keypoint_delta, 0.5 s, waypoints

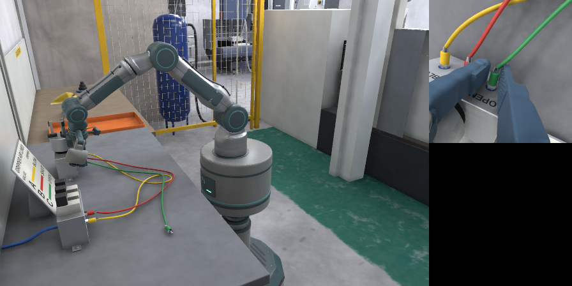R -541 569 1195, -13 96 25, 41 28 -87, 17. Base. Camera 618, 0 38 93, 100 1 0

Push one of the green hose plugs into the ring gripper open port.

R509476493 B500500500
